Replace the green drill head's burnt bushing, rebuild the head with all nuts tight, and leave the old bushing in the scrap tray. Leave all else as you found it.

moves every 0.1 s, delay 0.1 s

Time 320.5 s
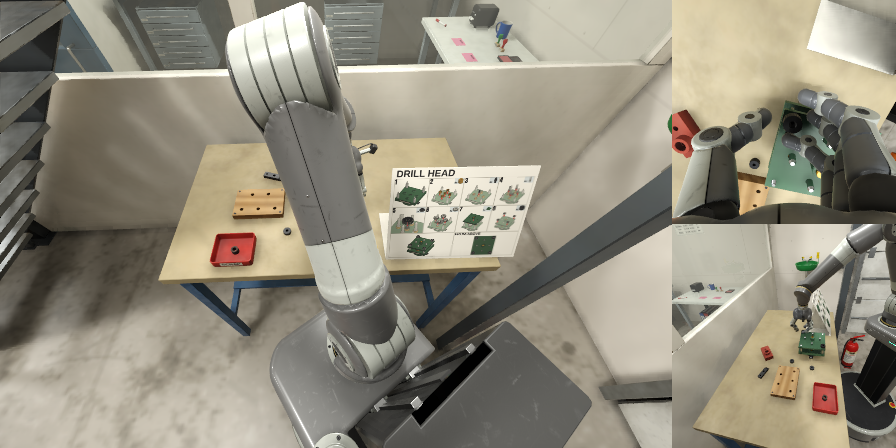C554 R509666408516598507524503403047t500471676i530526678m500542683r470508667e484535328 E464555

R497504489496537517500m500468485r500538515
R497503491497530514500m500466484r500541515
R498502495498524510500m500465484r500544515
R498501499499517507500m500465485r500547516
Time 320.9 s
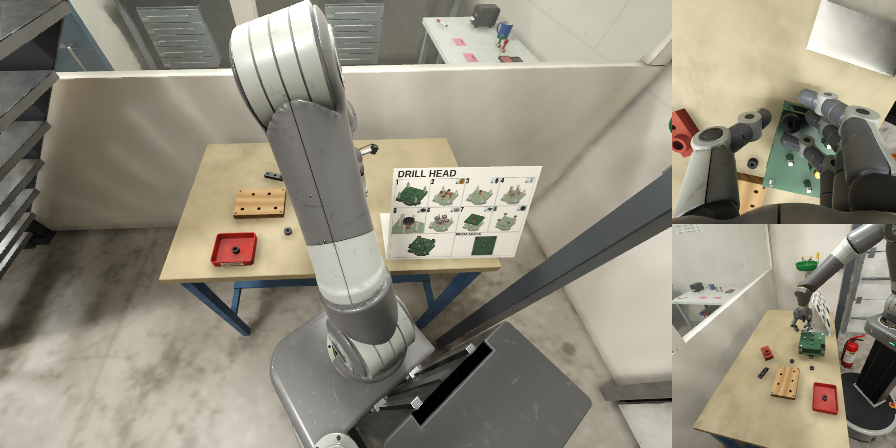C554 R510667407516598507525503403045t500471676i530526678m500540682r470505666e487535327 E464555

R498500501499510504500m500464484r500549515
R499500502499504501500m500462484r500551515
R501498502498502501500m500459483r500552513
R501496504499500502500m500477492r500526505
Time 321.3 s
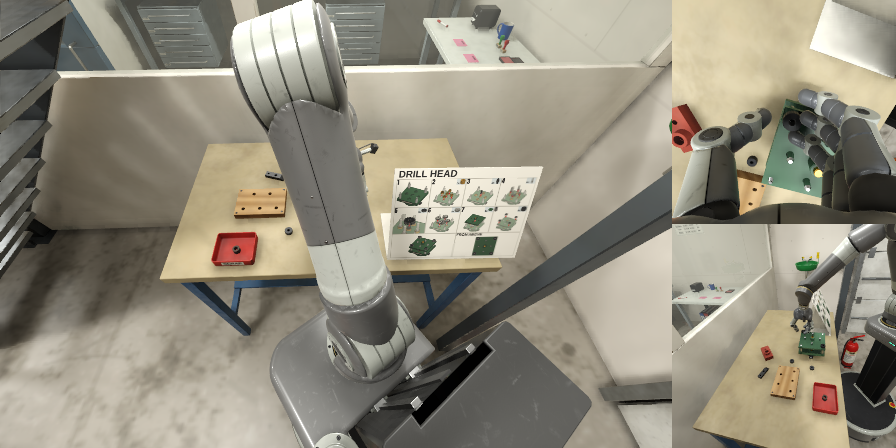C554 R511665408517598508529503404029t500471676i530526678m500524674r470537680e488534328 E464555

R500492505500498501500m500483495r500509502
R497486503501497501500m500485496r500496501
R496488502502498501500m500490498r500479498
R499496500501500500500m500512506r500475496
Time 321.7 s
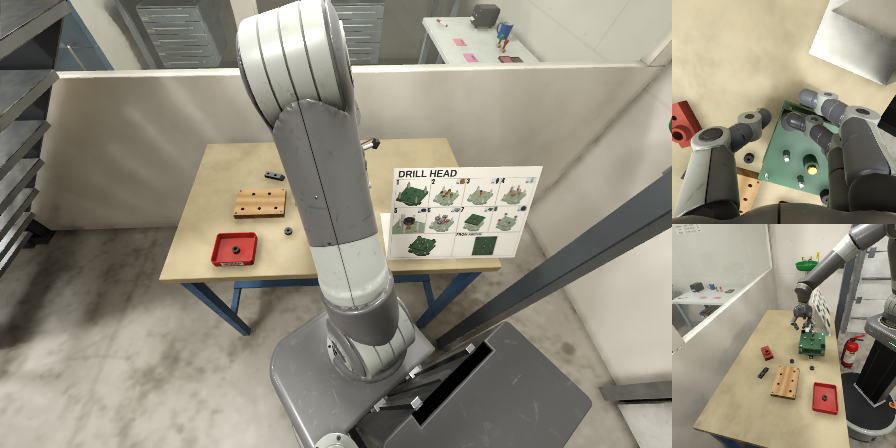C554 R511661408515599508534503406013t500471676i530526678m500508670r470551682e490532325 E464555

Rm500517507r500480496
Rm500516506r500489498
R500499500500498500500t500496500i500505500m500513503r500500499
R500499499499488501500t500495500m500509501r500503499
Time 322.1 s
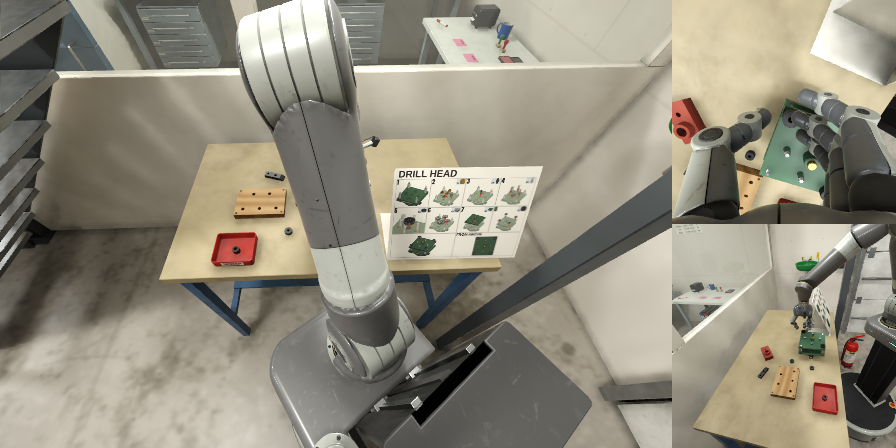C554 R510661408515598509534503406029t500471676i530526678m500524677r470528678e490532324 E464555

R500500499499476502500
R501500498499466502500m500503500r500502500
R500499497498460502500
R500499498497458502500
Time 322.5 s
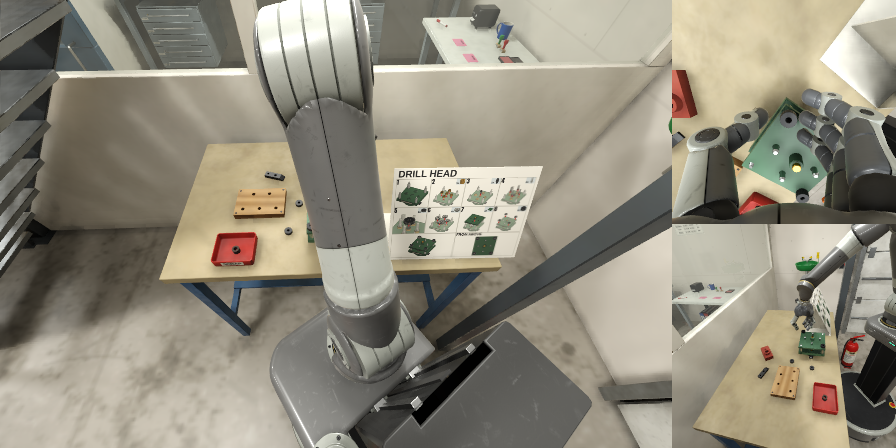C554 R510661407508599512574502433041t500467676i530531679m500531678r470531678e497530323 E464555

R500500498497457501500
R500500498497457501500
R500499497497457501500
R500499498496455500500
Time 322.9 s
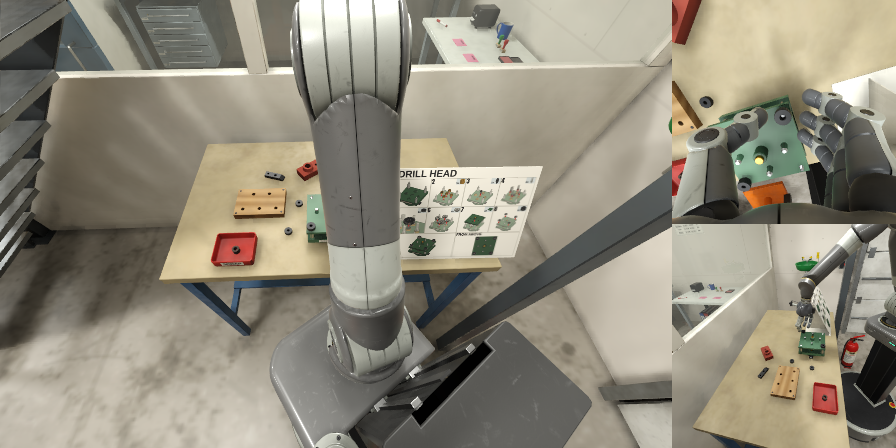C554 R510661406499600509600501493041t500466676i530531679m500531678r470531678e504529323 E464555

R499500498496454499500
R498500499497452499500t500503500i500496499m500497500r500497500
R499500498497451498500t500504500i500495499m500495500r500495500
R499499497497451498500t500504500r500495500
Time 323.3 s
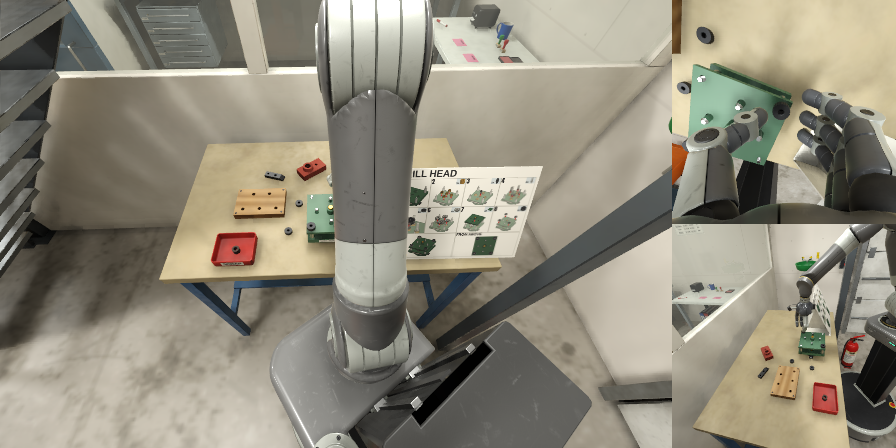C554 R509661405497600504584500554039t500467676i530529678m500530678r470530678e508530326 E464555

R499500498498458498500t500501500i500499500m500499500r500499500
R499500499499469498500t500505499i500498500m500498500r500498500
R499500499499482499500t500501500i500500501m500499500r500499500e505500501
Rt500505499i500498500m500497499r500497499
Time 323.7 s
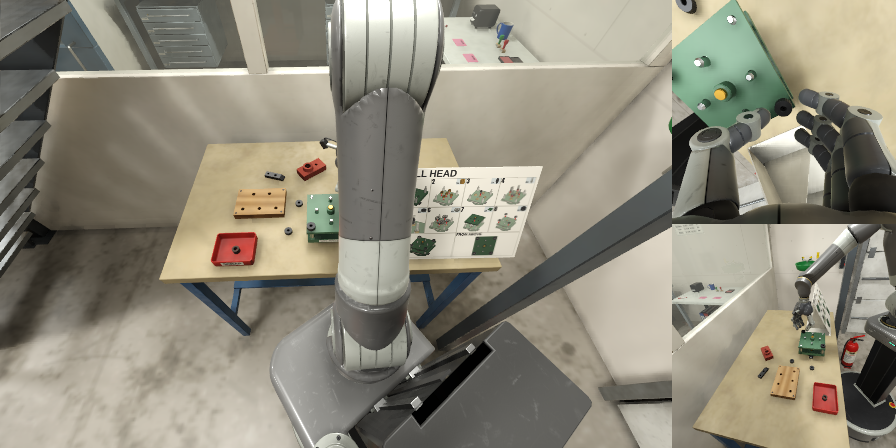C554 R509661404500600500540500592031t500472675i530526678m500526678r470526678e510530327 E464555

R501500500500500500500t500500501i500500501m500499500r500499500
R500500500i500499500m500501500
Ri500501500m500501501r500501501
R500503500m500501500
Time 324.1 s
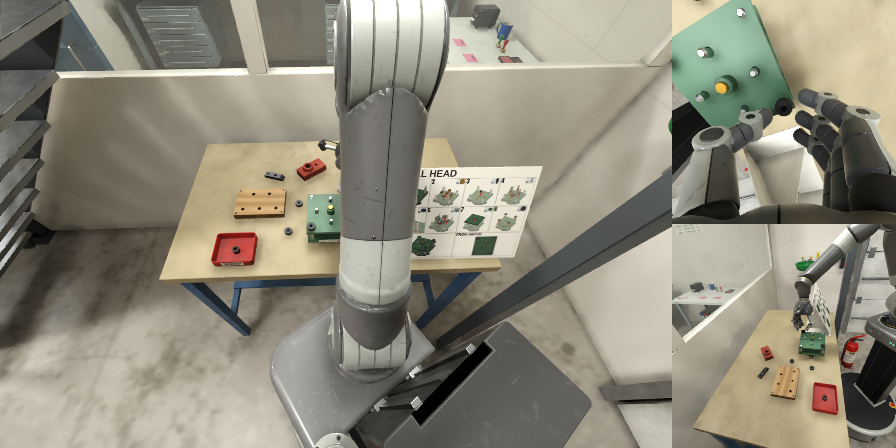C554 R509661404500600500540500592030t500472676i530526678m500526678r470526678e510530327 E464555

R500507500
R500511500
R500513500
R500512500i500499500
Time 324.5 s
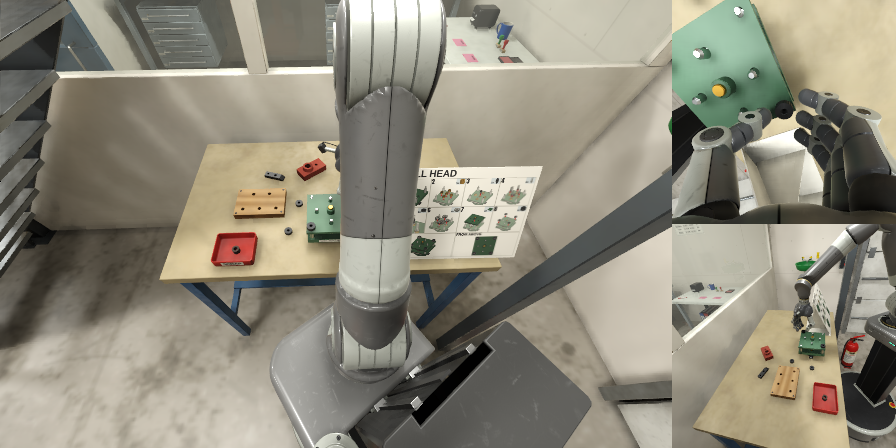C554 R509664404500600500540500592031t500472676i530527678m500526678r470526678e510532329 E464555

R500509500t500504500i500496500m500497500r500496500
R500505500t500506500i500489500m500490501r500494500
Ri500495500
Rt500506500i500494500m500500499r500494500
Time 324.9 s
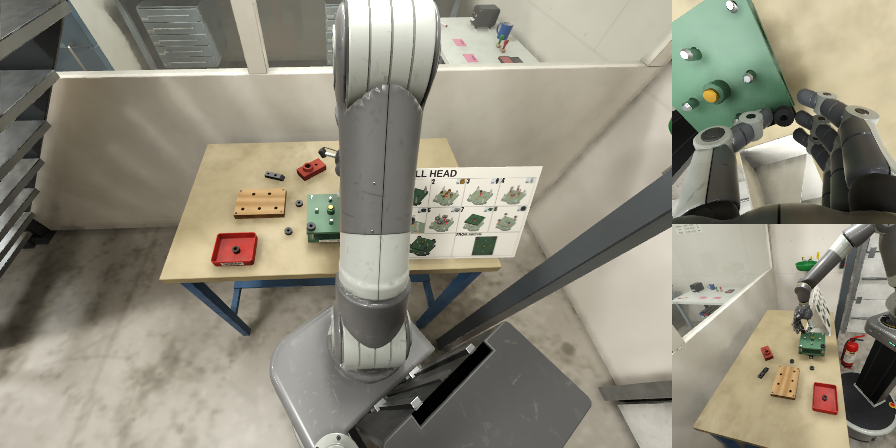C554 R509667404500600500540500592025t500474676i530521678m500523679r470523679e510533331 E464555

R500501500500501500500t500506498i500497499m500495498r500497499
R500501500500512500500t500521491i500489496m500487495r500490496
R500501501501525499500t500532483i500483493m500478492r500484493
R500500501501531499500t500536481i500483493m500475491r500483493
